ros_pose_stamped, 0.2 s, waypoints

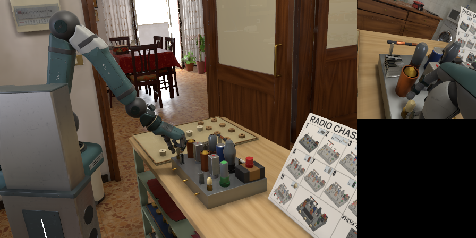R 183 -389 910, 33 -6 -94, -19 -98 -1, 8, tips 8 29 124, 24 60 126, 7 44 69. Base. Camera -944 -660 1422, 92 21 -32, 20 -98 -8
pose: {position: {x: 0.1833, y: -0.3888, z: 0.9097}, orientation: {x: 0.981, y: -0.095, z: 0.171, w: 0.013}}
gripper: {position: 0.0079}
thumb: {thumb_x: 0.0077, thumb_y: 0.0290, thumb_z: 0.1239}
index: {index_x: 0.0244, index_y: 0.0596, index_z: 0.1257}
middle: {middle_x: 0.0069, middle_y: 0.0442, middle_z: 0.0687}
base: {forward: 0.0000, left: 0.0000, turn_left: 0.000}

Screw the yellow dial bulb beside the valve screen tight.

pose: {position: {x: 0.1834, y: -0.3888, z: 0.9100}, orientation: {x: 0.981, y: -0.095, z: 0.171, w: 0.013}}
gripper: {position: 0.0000}
thumb: {thumb_x: 0.0057, thumb_y: 0.0360, thumb_z: 0.1239}
index: {index_x: 0.0274, index_y: 0.0526, index_z: 0.1247}
middle: {middle_x: 0.0069, middle_y: 0.0441, middle_z: 0.0681}
